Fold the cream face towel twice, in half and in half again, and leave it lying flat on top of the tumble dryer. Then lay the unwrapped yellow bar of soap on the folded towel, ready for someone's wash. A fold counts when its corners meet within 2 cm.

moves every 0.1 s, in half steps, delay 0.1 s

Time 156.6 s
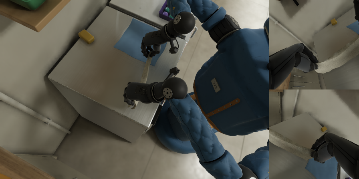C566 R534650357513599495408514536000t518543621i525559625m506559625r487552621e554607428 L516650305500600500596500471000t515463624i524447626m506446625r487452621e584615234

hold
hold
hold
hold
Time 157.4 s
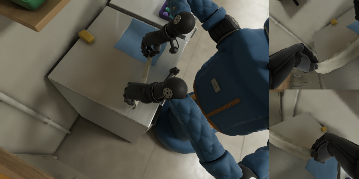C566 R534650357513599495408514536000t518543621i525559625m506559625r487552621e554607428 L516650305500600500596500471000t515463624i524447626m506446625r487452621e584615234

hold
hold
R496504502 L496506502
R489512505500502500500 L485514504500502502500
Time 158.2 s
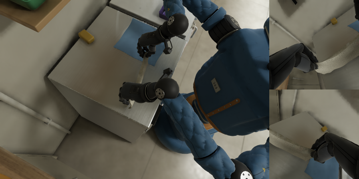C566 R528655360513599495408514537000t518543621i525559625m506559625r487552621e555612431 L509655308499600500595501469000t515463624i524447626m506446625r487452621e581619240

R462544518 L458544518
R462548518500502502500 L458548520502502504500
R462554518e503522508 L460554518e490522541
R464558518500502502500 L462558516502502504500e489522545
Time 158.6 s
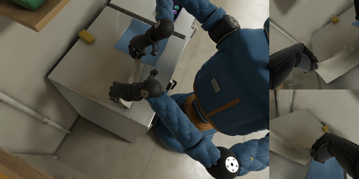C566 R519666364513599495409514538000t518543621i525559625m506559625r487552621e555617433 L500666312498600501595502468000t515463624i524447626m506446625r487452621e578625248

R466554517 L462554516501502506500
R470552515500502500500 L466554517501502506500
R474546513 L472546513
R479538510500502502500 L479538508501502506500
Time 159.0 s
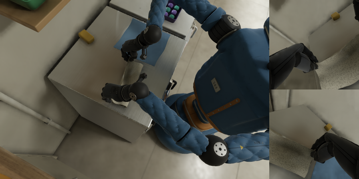C566 R511679368514599495409515540000t518543621i525559625m506559625r487552621e555622434 L491679316496600502594505466000t515463624i524447626m506446625r487452621e577631258

R487524505500502502500 L487526505501502506500
R494514501 L494516501501502506500
R500506500 L498504502
R502500500 L502500500502500502500
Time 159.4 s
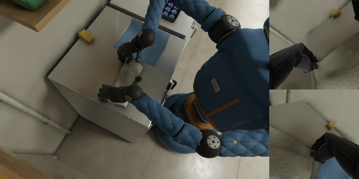C566 R508684369513599494410514540000t518543621i525559625m506559625r487552621e555624434 L488684317492600502593508465000t515463624i524447626m506446625r487452621e577634260

hold
R502496498500502500500
hold
hold
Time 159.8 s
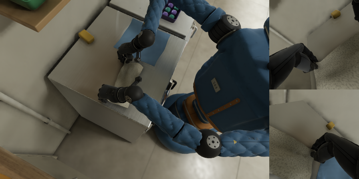C566 R508684369513599494410514541000t518543621i525559625m506559625r487552621e555624434 L487684318492600503593509465000t515463624i524447626m506446625r487452621e577634260

R504478498502500502500 L504478496
R506454497502500504500 L506454497
R508428497503500506500 L508428497
R508412497503500508500e502464496 L508412497
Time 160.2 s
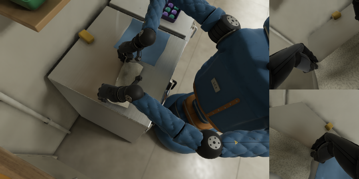C566 R509678369511599495410512541000t518543621i525559625m506559625r487552621e555621434 L488678317492600503593509465000t515463624i524447626m506446626r487452621e577630259

R504406498503500508500 L504406498
R502406500505500509500 L502406500
R498416500505500509500i498480491 L500416502
R496428500505500509500 L498428502
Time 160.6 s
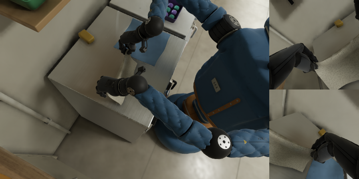C566 R509659369504600498409505542000t518543621i525559625m506559625r487552621e556614433 L488659317492600503593509465000t515463624i524447626m506446626r487452621e577620261

R498448502503500506500 L498448502
R500466502502500504500 L500466502
R500484500
L502494498
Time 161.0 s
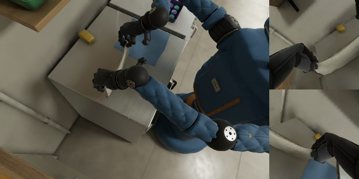C566 R507649369500600500409501542000t518543621i525559625m506559625r487552621e556612433 L487649318492600503593509465000t515463624i524447626m506446626r487452621e578616265

hold
hold
hold
hold
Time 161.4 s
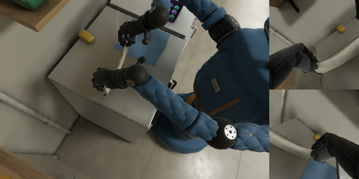C566 R507649369500600500409501542000t518543621i525559625m506559625r487552621e556612433 L486649318492600503593509465000t515463624i524447626m506446626r487452621e578616266

hold
hold
hold
hold
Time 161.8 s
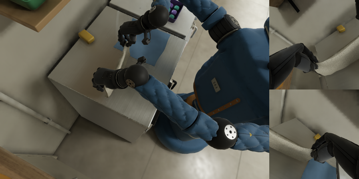C566 R507649369500600500409501542000t518543621i525559625m506559625r487552621e556612433 L486649318492600503593509465000t515463624i524447626m506446626r487452621e578616266

hold
hold
hold
hold
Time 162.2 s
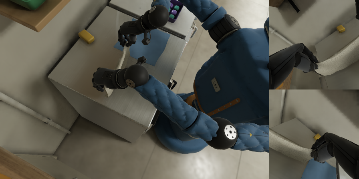C566 R507649369500600500409501542000t518543621i525559625m506559625r487552621e556612433 L486649318492600503593509465000t515463624i524447626m506446626r487452621e578616266

hold
hold
hold
hold
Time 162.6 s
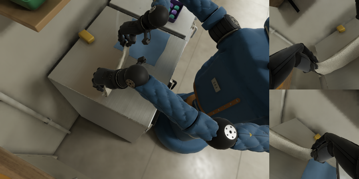C566 R507649369500600500409501542000t518543621i525559625m506559625r487552621e556612433 L486649318492600503593509465000t515463624i524447626m506446626r487452621e578616266

hold
hold
hold
hold
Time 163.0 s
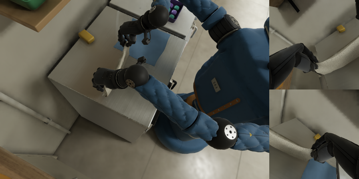C566 R507649369500600500409501542000t518543621i525559625m506559625r487552621e556612433 L486649318492600503593509465000t515463624i524447626m506446626r487452621e578616266

hold
hold
hold
hold
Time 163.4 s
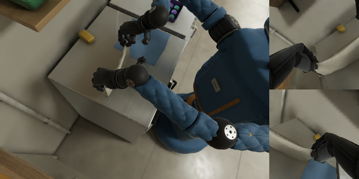C566 R507649369500600500409501542000t518543621i525559625m506559625r487552621e556612433 L486649318492600503593509465000t515463624i524447626m506446626r487452621e578616266

hold
hold
hold
hold
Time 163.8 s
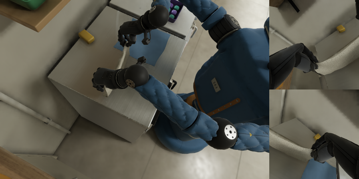C566 R507649369500600500409501542000t518543621i525559625m506559625r487552621e556612433 L486649318492600503593509465000t515463624i524447626m506446626r487452621e578616266

hold
hold
hold
R508504497 L511504495e501500488
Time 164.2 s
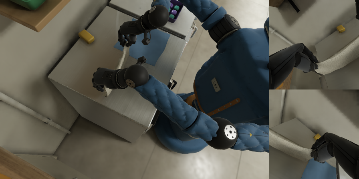C566 R507649369500600500409501542000t518543621i525559625m506559625r487552621e556612433 L486649318492600503593509465000t515463624i524447626m506446626r487452621e578616266

R517512494e498500498 L519512492500500502500e502500466
R528520487500500498500 L528520485502500502500
R536524484 L536524482502500504500
R542532480 L542532480
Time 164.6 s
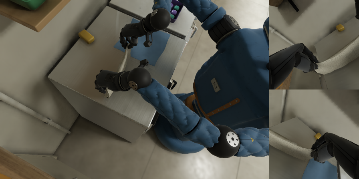C566 R511653367501600500409501542000t518543621i525559625m506559625r487552621e556612432 L490653316490599503593511466000t515463624i524447626m506446626r487452621e578616254

R542536480 L544538481502502502500
R544544481498500498500 L544544481
R545550479 L545550479502500502500
R545554479500502498500 L545554479
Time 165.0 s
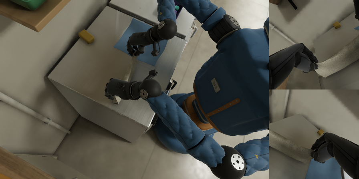C566 R520662363502600499409502542000t518543621i525559625m506559625r487552621e554615431 L499662312488599504593513465000t515463624i524447626m506446626r487452621e580619241

R544558481500502498500e482516482 L545558479502500502500
R542556482e482516478 L540558480
R538554484498500498500m500488494e484516480 L538554484500502502500
R532546485 L532548485500502502500
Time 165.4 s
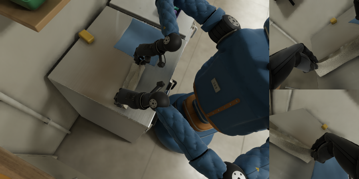C566 R528674360503600499410503543000t518543621i525559625m506559625r487552621e551618428 L507674309486599505593515465000t515463624i524447626m506446626r487452621e582624234

R528536487500500498500 L527536489502502502500
R521528492 L521528490
R513516495500500498500 L513516493500500502500
R508506497 L506506497
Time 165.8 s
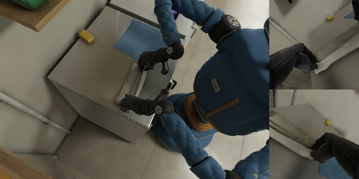C566 R534683357504600498410504543000t518543621i525559625m506559625r487552621e548621424 L512683306484599506592517464000t515463624i524447626m506446626r487452621e585629228

L504502498500500500500
hold
hold
R508488497496508496500 L509490495
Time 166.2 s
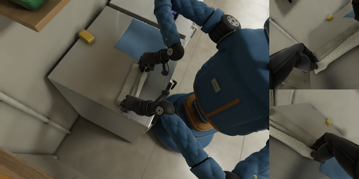C566 R534684357505600498410505543000t518543621i525559625m506559625r487552621e548622423 L513684306484598506592517464000t515463624i524447626m506446626r487452621e585629228

R517478494495514491500 L517480490
R523476488495516489500 L528476487
R530482485493516489500 L534480485
R534492483493516489500 L536492482
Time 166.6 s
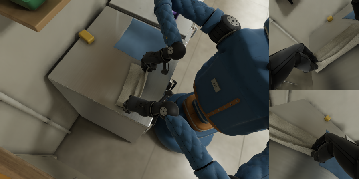C566 R539680354512599493416514552000t518543621i525559625m506559625r487552621e547620422 L517680304484598506592517464000t515463624i524447626m506446626r487452621e587627224

R536504484493516489500 L536504482
R534512485493516489500 L534512483
R528514487493516489500 L530514487
R519514492 L521514490
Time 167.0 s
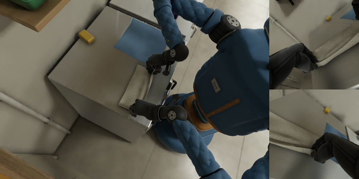C566 R546682351518597485424523561000t517543621i525559625m506559625r487552621e545621419 L524682300484598506592518464000t515463624i524447626m506446626r487452621e590628219

R513510495 L513514495
R508506497500500500500 L506508497
hold
hold
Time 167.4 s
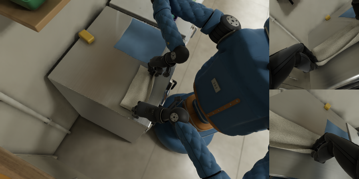C566 R547684350518597485425524562000t517542621i525559625m506559625r487552621e544622417 L526684300484598506592517464000t515463624i524447626m506446626r487452621e591629218

hold
R506500499t503523489i499482493m500489495 L506500499t506466484i498521491m500510494r500499500
R509500495t502511496i499490496m500494497r500504500 L510498497t504478492i499512495m500506497r500497500
R511500493t500494501i500501499m500502499r499510500 L513498495t502497498i501495500m500496499r499490500
R511498493t500492502i500501500m500501499r499508500 L511496495t502497499i500497500m500499499r499494500
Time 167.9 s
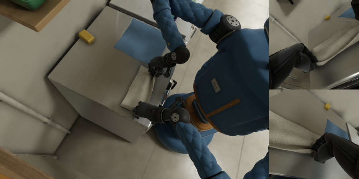C566 R548684350519597485425524562002t517541622i525559625m506559625r487556621e544622416 L527684299484599506592517464002t515464624i524445626m506445625r487449621e591630217

R511498493t500485502i501507500m500507499r499510500 L510496497t502503499i501493499m500495499r499491500
R509496493t500490502i500505501m500504500r500503500 L510494497t501501499i500498498m500499499r500497500
R509494495t500491500i501510500m500507500r499507500 L510494497t501507499i501493497m500493499r499493500
R509490495t500499500i501506500m500502500r500502500e499484490 L511490495t500503500i500498500m500497500r500497500
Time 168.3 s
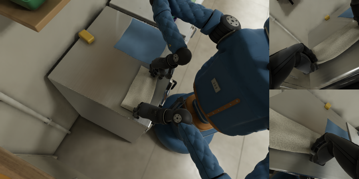C566 R549684348519597485425524562019t517528624i525564625m506564624r486564621e543622415 L529684298484599506592517464007t517465623i525441624m506441624r486442621e592629216

R506478497t500495499i501511499m500506500r499507500e503468494 L508476497t500507501i501493501m500493501r499493500
R502462498t500490500i501514499m500510500r499510500e506462499 L504460500t500510500i501490501m500490500r499491500
R496450502i501508500r499510500e509466507 L496450504t500514500i501486500m500486500r499489500
R489448505i500502501e515460514 L489450507r499490500
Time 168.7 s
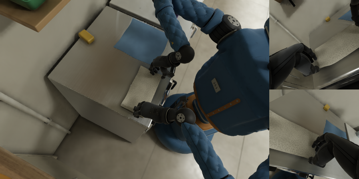C566 R550677348519597485425524562041t517519624i526579624m506575624r485575621e544615414 L529677298484599506592517464031t517477623i526429624m506429624r485431621e593625215

R493466505 L493466505r499492500
R500486502
hold
hold
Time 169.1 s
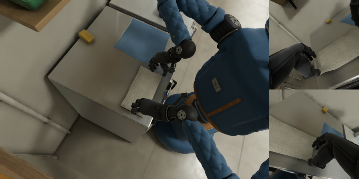C566 R548673349519597485425524562043t517517624i526577625m506576624r485577621e546611416 L528673299484599506592517464043t517483623i526423624m506423624r485423621e592622216

hold
L502496500
R494496503502494504500 L499494490506498501500
R475494507505482509500 L497492476514496499500
R457490509507474513500 L492492459520494498500
